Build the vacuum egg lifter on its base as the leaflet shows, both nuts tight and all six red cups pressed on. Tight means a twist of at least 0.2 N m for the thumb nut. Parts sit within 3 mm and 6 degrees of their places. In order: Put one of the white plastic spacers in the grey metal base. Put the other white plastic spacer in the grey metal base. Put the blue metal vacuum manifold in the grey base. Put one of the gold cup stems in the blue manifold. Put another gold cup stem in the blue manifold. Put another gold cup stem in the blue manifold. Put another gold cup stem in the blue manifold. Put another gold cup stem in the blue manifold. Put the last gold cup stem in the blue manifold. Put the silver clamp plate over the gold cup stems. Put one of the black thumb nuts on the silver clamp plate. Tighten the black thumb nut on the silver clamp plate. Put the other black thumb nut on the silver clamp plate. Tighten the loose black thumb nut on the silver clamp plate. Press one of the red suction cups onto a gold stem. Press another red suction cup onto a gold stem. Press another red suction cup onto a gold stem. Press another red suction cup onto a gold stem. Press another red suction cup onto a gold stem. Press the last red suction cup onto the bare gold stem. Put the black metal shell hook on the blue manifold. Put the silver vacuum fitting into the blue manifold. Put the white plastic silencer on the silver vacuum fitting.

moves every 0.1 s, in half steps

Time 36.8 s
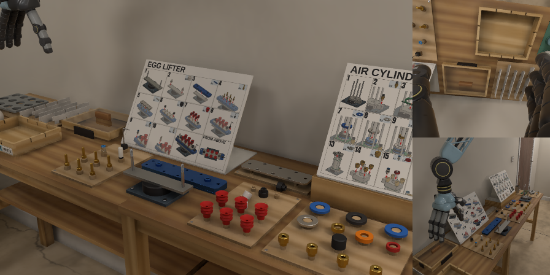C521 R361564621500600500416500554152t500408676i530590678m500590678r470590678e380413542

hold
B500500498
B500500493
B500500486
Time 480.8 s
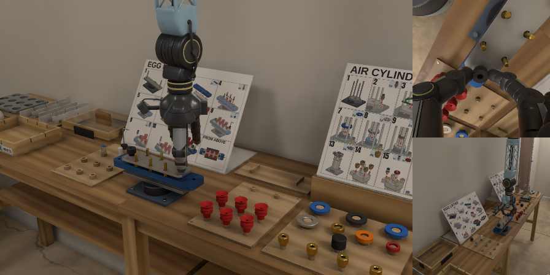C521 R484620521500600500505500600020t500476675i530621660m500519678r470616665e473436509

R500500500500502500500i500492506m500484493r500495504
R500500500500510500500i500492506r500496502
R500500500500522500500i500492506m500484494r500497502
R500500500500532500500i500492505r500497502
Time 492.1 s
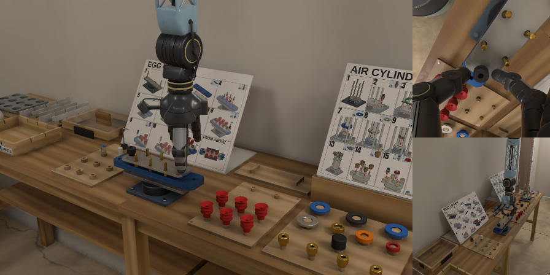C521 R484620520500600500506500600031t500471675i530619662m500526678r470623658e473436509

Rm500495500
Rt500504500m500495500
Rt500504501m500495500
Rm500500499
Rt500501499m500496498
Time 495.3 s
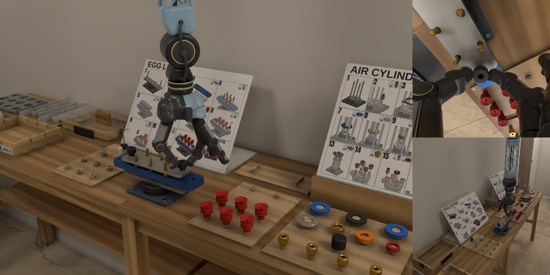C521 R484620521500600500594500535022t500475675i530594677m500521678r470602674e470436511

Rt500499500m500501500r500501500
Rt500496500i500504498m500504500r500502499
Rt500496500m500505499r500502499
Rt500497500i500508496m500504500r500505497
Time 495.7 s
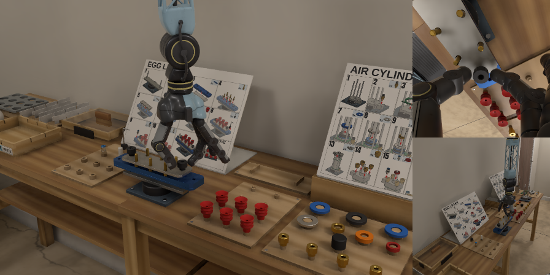C521 R484620521500600500594500535030t500472675i530597675m500525678r470605672e470436511

Rt500499500i500516491r500508494
R500500500500498500500i500516490r500514489
R500500500500488500500i500516489r500511492
R500500500500472500500i500513490r500510492
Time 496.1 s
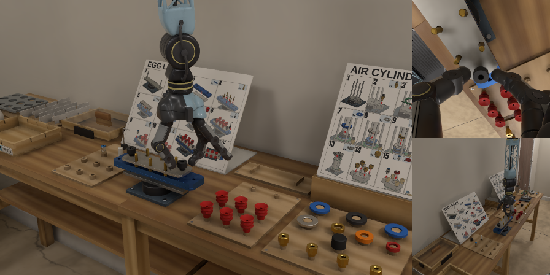C521 R484620521500600500591500541031t500472675i530616663m500526678r470614666e470436511

R501500499500454500500i500509493
R501500499500442500500i500506495r500505496
R499500499500436500500t500499500r500506495
R499500499500434500500
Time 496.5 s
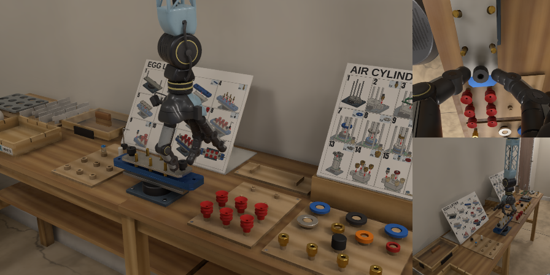C521 R484620520500600500565500576032t500471675i530624657m500526678r470617664e472436510

R500500500500432500500r500505496
R500500500500434500500r500505496
R500500500500438500500r500505496
R500500500500446500500r500505495
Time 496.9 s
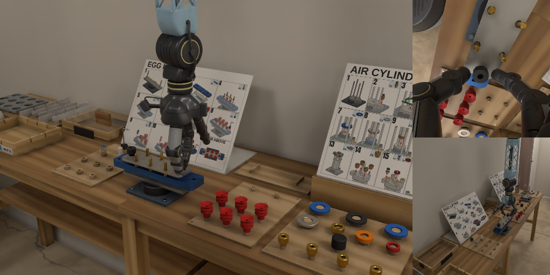C521 R484620521500600500523500597032t500471675i530624657m500526678r470621660e473436509

R501498499500460500500
R501498499500472500500r500504496
Rr500503497
Rr500503497
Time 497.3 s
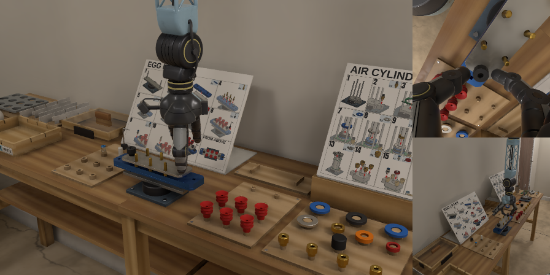C521 R484620520500600500506500600032t500471675i530624657m500526678r470620662e473436509

hold
Rr500503497
Rt500502500m500498500r500506495
Rt500504500m500495500
hold
Rt500504500m500495500
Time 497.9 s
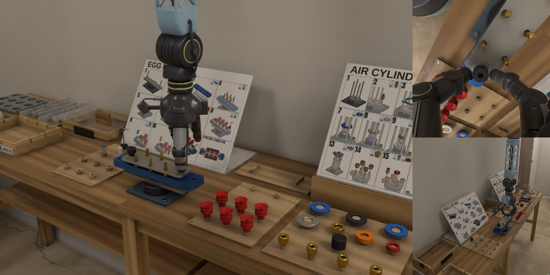C521 R484620520500600500506500600027t500473675i530624657m500523678r470623658e473436509

Rt500504500m500495500
Rt500499500m500499500
Rt500503499i500498502m500493497r500499501
Rt500508497i500493505m500486494r500495504
R500500500500502500500t500511496i500493506m500483493r500491508
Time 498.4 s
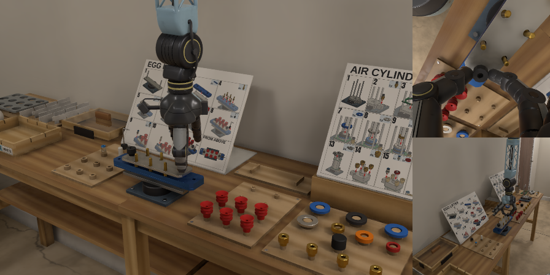C521 R484620521500600500506500600021t500475675i530620661m500520677r470621660e473436509

R499500499500510500500i500492506
R499498499500520500500i500492506r500492506
R499498499500532500500t500510497i500492505r500492506
R500498500500542500500i500492505r500492505
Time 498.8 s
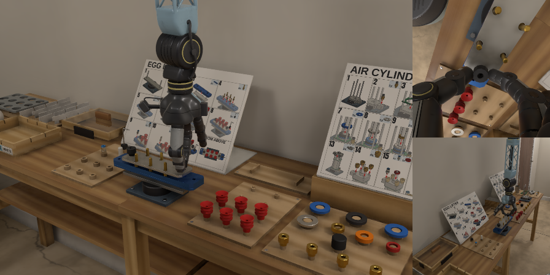C521 R484620520500600500524500597020t500476675i530610667m500520677r470611668e473436509

R500498500500546500500i500492505r500493505
R500498500500548500500i500492505r500495503
R500498500500550500500i500492505r500496502
R499500501500550500500i500491504r500499500
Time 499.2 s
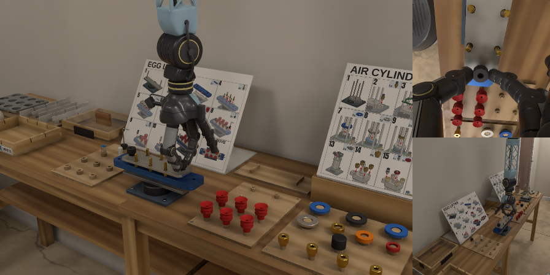C521 R484620520500600500557500582021t500476675i530601673m500520677r470604672e472436510

R499498501500550500500i500493504r500497501
R499498501500548500500i500495502r500495502
R499500501500548500500
R499498501500544500500r500494503
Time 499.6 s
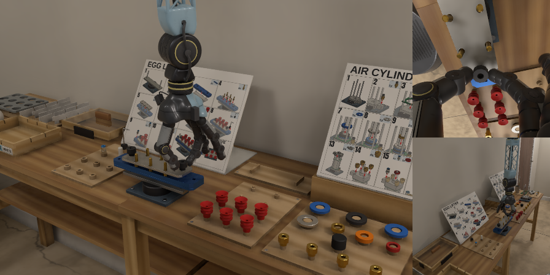C521 R484620520500600500583500556021t500476675i530594676m500520677r470599674e471436510

R499498501500538500500
R499498501501532501500
R499498501501524501500
R499498501500518500500
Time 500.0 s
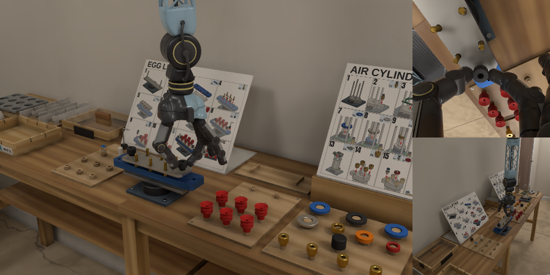C521 R484620520500600500593500537021t500476675i530594676m500520677r470596676e472436510

hold
hold
R500500500500500500500
hold
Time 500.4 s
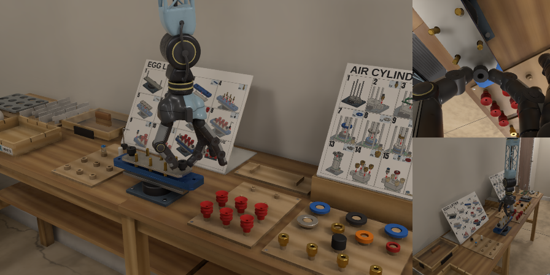C521 R484620520500600500594500534020t500476675i530594676m500520677r470596676e471436511

hold
hold
hold
R500500500
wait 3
Rt500506498m500490497r500499500
Rt500501500m500498500r500499500
Rt500499500m500501500r500501500
Rr500501500
Rt500499500m500501500
Rt500499500m500501500
Rt500497500m500503500
hold
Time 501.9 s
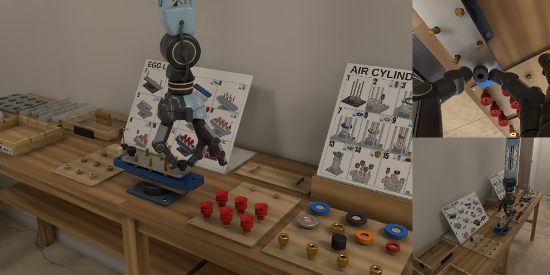C521 R484620520500600500594500534027t500473676i530594676m500523678r470596676e471436511

Ri500504498r500503498
Ri500517491m500502500r500516491
R500500500500496500500i500520489m500502500r500519489
R499498501500484500500i500516490r500518488
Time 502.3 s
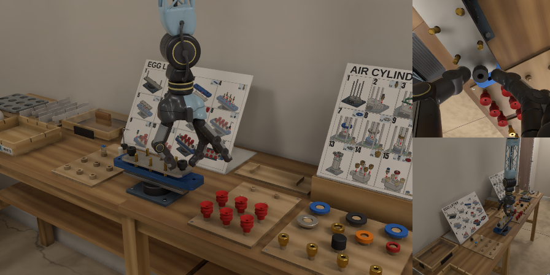C521 R484620520500600500593500537031t500471676i530611667m500526678r470612667e471436511

R499498501500470500500i500513490r500513490
R499500501500454500500i500511492r500510492
R499502499500440500500
R500500500500434500500i500503497
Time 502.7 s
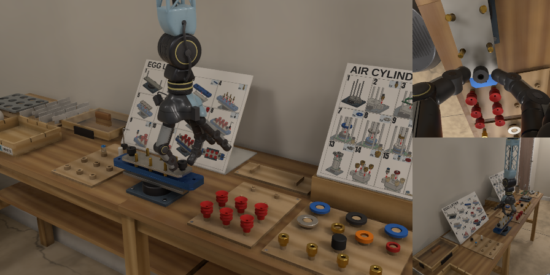C521 R484620520500600500573500568032t500471676i530624658m500526678r470624658e471436510

R500500500500432500500r500501499
R500500500500432500500i500502498
R500500500500434500500i500503497
R500500500500440500500i500503497
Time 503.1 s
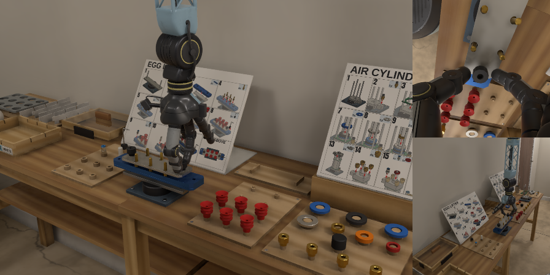C521 R484620521500600500531500595032t500471676i530620661m500526678r470625657e472436509

R500500500500448500500i500503497
R499498499500460500500i500503497
R501498499500474500500i500503497
R501498499500488500500
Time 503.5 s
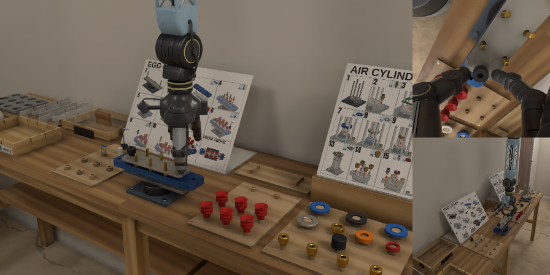C521 R484620520500600500505500600032t500471676i530618663m500526678r470625657e473436509

R500500500i500503497
hold
hold
Rt500502500i500509493m500498500
Rt500504500m500496500
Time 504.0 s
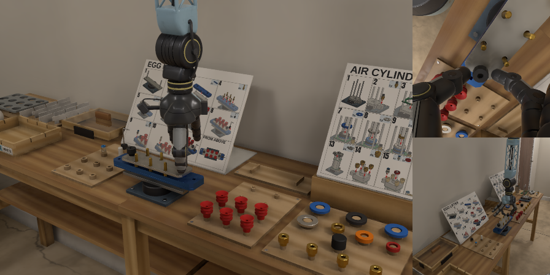C521 R484620520500600500505500600031t500472675i530617664m500526678r470625657e473436509

Rm500496500
Rt500504500m500496500
Rt500504500m500496500
Rt500499500m500496500
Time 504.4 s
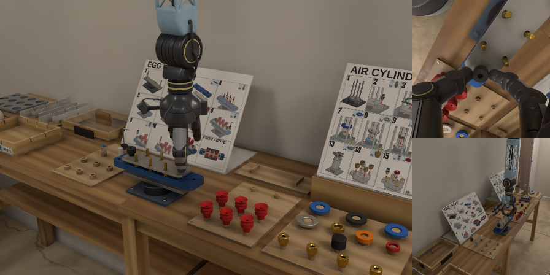C521 R484620520500600500505500600022t500476676i530623658m500521678r470625657e473436509

Rm500499500
Rt500504499i500500499m500495498r500499501
Rt500509498i500497503m500488496r500494505
Rt500512496i500493505m500483493r500493506
R500500500500504500500i500492506r500492506
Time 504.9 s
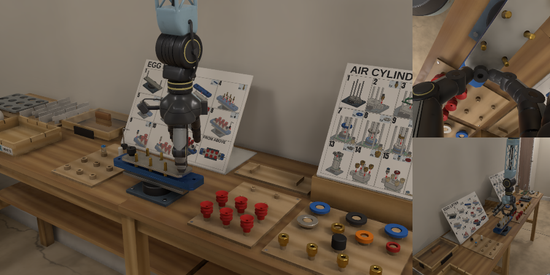C521 R484620520500600500505500600019t500477675i530619662m500519677r470620661e473436509

R500500500500512500500t500511496i500492506r500492506
R500500500500522500500i500492505m500484494r500492506
R500500500500534500500i500492505r500492505
R500498500500542500500i500492505r500492505
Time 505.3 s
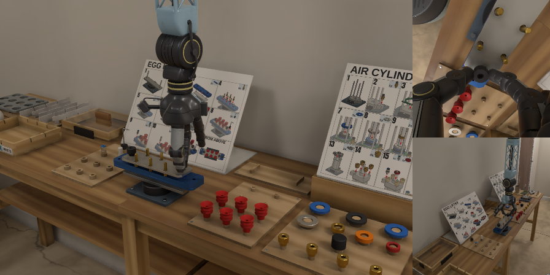C521 R484620520500600500521500598019t500477675i530608670m500519677r470610668e473436509

R500498500500546500500i500492505r500492505
R500500500500548500500i500493504r500492505
R500500500500550500500r500492504
R500498500500550500500
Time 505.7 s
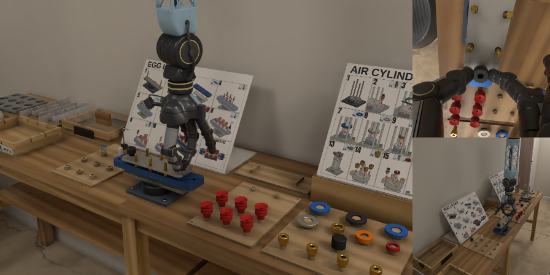C521 R484620520500600500554500584019t500477675i530600674m500519677r470600674e472436510

R500500500500550500500i500498501r500496502
R500500500500548500500i500498501r500497501
R500498500500548500500
R499500499500544500500
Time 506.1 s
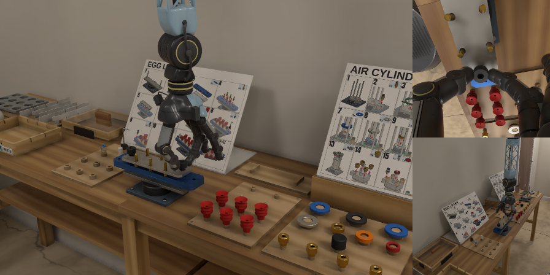C521 R484620520500600500581500559019t500477675i530598675m500519677r470595676e472436510

R499500499500538500500
R500498500500532500500
R499500501500524500500
R497500500500516500500
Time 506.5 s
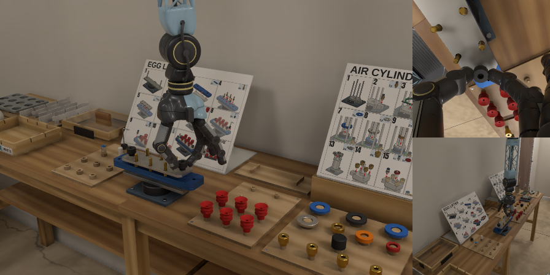C521 R484620520500600500593500537019t500477675i530598675m500519677r470595676e471436511

R497498500500508500500
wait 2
R500500500t500506498i500499500m500490497
Rt500501500i500499500m500498500
Rt500499500i500501500m500501500
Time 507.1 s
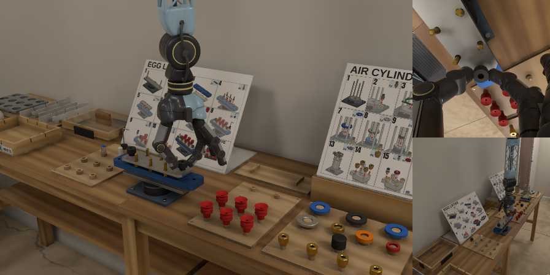C521 R484620520500600500594500534022t500476676i530598675m500521678r470595676e471436511

Ri500501500
Rt500499500m500501500
Rm500501500
Rt500496500m500504500
Rt500495499
Rt500497500i500505497m500503500r500505497
Ri500514491m500502500r500516492
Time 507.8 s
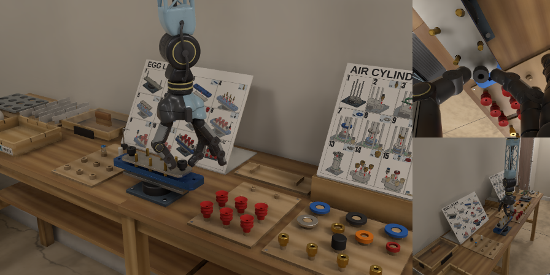C521 R484620520500600500594500534030t500472675i530599675m500525678r470596675e471436511

R500500500500496500500i500516490r500517490
R500500500500486500500i500516489m500501500r500519488
R500500500500470500500i500513490m500501500r500515489
R500500500500452500500i500509492r500510492
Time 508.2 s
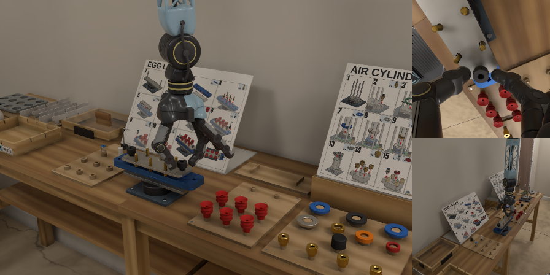C521 R484620520500600500590500545031t500471676i530618662m500526678r470619662e471436511

R500500500500442500500i500506495r500505495
R500500500500436500500
R500500500500432500500i500502499
R500500500499432501500r500501499
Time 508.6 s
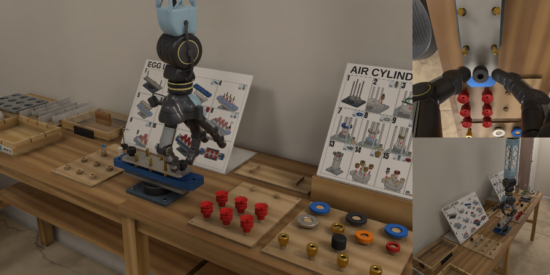C521 R484620521500600500559500580032t500471676i530625657m500527678r470624657e472436510

R500500500499434501500
R500500500500438500500
R501500499500448500500
R501500499500460500500
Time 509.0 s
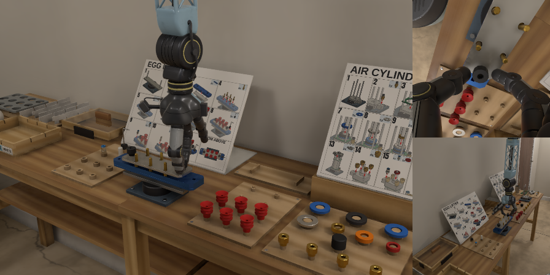C521 R484620520500600499518501598032t500471676i530625657m500527678r470624657e473437509

R500500500500474500500
R499500499500488500500
hold
hold
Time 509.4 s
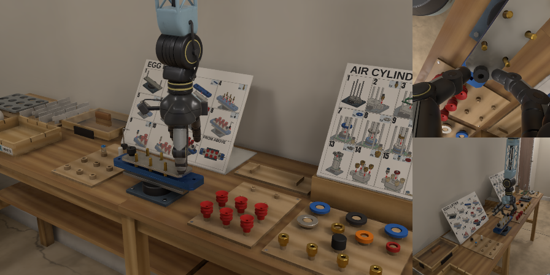C521 R484620520500600499505501600032t500471676i530625657m500527678r470624657e473437509

Rm500499500
Rt500504500m500496500
Rm500495500
Rt500504500m500495500
Rt500504500m500495500
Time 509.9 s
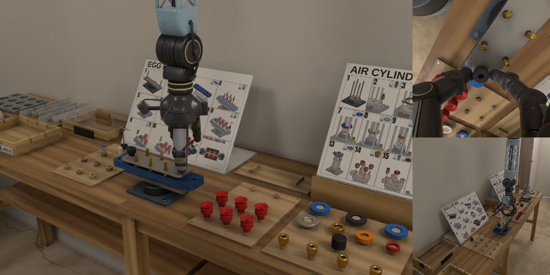C521 R484620520500600499506501600023t500475676i530625657m500522678r470624657e473437509

Rt500501500m500499500
Rt500503499i500499501m500494498r500499501
R500500500t500507497i500496504m500487495r500496504
Rt500511496i500491507m500482493r500493506
R500500500500506500500i500491507r500492506
R500498500500516500500i500492506r500492506
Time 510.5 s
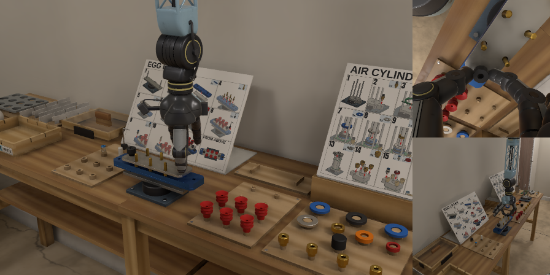C521 R484620520500600499507501600021t500476675i530617664m500520678r470618662e473437509

R500498500500528500500i500492505r500492506
R500500500500540500500i500492505r500492505
R500498500500546500500i500492505r500492505
R500498500500548500500i500492505r500492505
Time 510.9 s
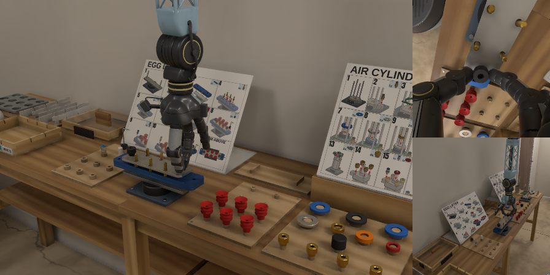C521 R484620520500600499533501594021t500476675i530607670m500520678r470608669e473437509

R500498500500548500500i500492505r500492505
R500498500500550500500i500492504r500492504
R500498500500550500500r500492504
R500498500500550500500
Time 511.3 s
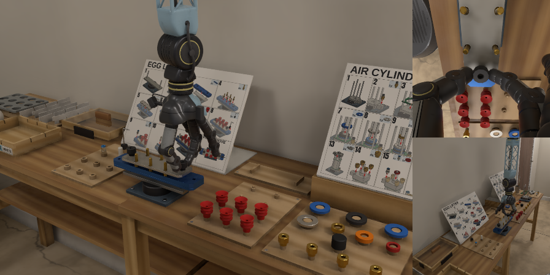C521 R484620520500600499565501576021t500476675i530598675m500520678r470598674e472437510

R500498500500548500500i500497501r500496502
R500498500500546500500
R500498500500542500500
R500498500500534500500
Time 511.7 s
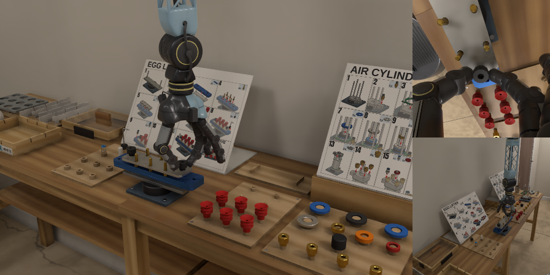C521 R484620520499600499587501549021t500476675i530595676m500520678r470595676e472437510

R500498500500526500500
R501498501500522500500
hold
R501498501501504499500
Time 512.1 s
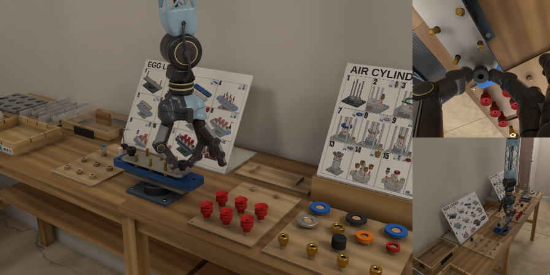C521 R484620520499600499594501535021t500476675i530595676m500520678r470595676e471437511

hold
R500498500500500500500
hold
Rt500509497m500486495
